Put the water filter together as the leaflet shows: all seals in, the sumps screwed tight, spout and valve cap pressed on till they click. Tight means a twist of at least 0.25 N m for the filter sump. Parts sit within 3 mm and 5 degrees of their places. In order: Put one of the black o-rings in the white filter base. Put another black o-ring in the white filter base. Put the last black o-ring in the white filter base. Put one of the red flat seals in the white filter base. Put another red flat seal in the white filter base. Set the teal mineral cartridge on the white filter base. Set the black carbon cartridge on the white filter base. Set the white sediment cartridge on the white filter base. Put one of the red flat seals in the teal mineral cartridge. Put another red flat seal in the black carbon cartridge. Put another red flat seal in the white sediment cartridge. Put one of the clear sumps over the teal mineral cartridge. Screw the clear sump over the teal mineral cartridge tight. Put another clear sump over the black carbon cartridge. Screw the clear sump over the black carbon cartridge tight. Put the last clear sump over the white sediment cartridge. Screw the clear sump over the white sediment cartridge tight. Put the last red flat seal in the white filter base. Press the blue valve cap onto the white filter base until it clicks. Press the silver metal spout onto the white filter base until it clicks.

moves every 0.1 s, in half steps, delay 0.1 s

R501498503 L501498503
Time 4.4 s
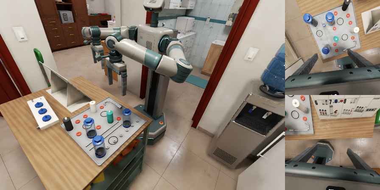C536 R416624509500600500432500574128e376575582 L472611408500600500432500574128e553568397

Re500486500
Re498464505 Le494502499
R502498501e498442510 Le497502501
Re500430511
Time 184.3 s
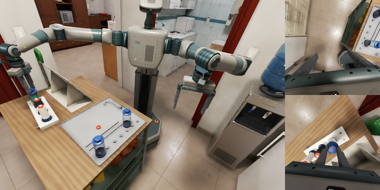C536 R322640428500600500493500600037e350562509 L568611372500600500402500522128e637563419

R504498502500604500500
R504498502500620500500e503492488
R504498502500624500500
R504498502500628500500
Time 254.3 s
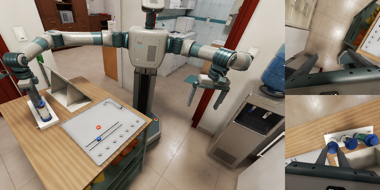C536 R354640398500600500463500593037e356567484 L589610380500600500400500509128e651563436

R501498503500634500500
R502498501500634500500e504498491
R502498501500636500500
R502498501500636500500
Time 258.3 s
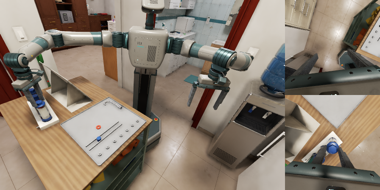C536 R354640398500600500504500400051e356567484 L589611380500600500400500509128e651564436

R502498501500366500500
R501498503500366500500e503500493
R501498503498366499500
R502498501498366499500
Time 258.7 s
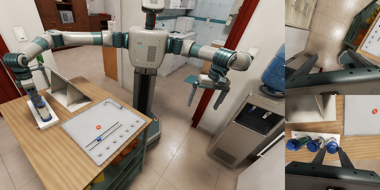C536 R354640398500600500581500441051e356566483 L589611380500600500400500509128e651564436

R503498503498366499500
R501498503500366500500
R501496503500366500500e504496491
R501498503500364500500
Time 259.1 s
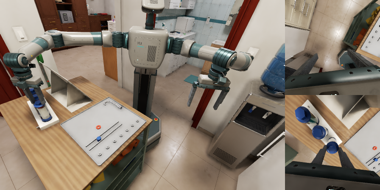C536 R354640398501600500599499516051e356567483 L589611380500600500400500509128e651564436

R502496501500364500500
R501496503500366500500
R501496503500366500500
R501498503498366499500
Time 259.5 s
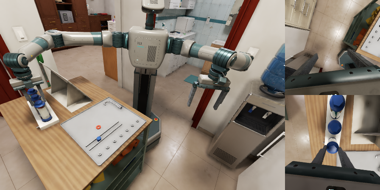C536 R354640398500600501565499576051e356567483 L589611380500600500400500509128e651564436

R501498503498366499500e502500496
R501500503500366500500
R502498501500366500500
R502498501500368500500
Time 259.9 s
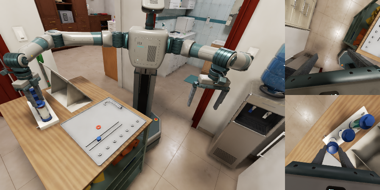C536 R354640398500600500481500598051e356567484 L589611380500600500400500509128e651564436

R501498503500372500500
R501496503500386500500e503498493
R501496503500404500500
R502496501500430500500
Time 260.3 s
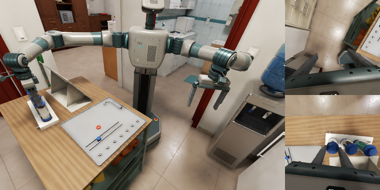C536 R354640398500600500426500568051e356568484 L589611380500600500400500509128e651564436

R503498503500454500500
R501498503499476502500
hold
hold
